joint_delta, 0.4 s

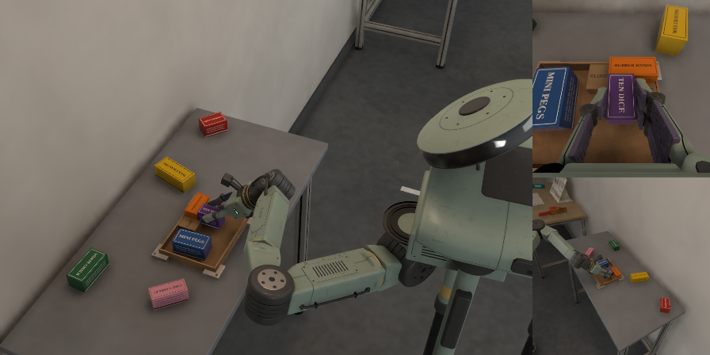R joints -51 101 90 133 131 74 -86, 748 -112 55, 75 -8 -66, -10 -100 1, 36. Torso joints 613. Camera 203 1093 1404, 23 -70 -68, -95 -31 0

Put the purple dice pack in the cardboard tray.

R502492512499514498497492
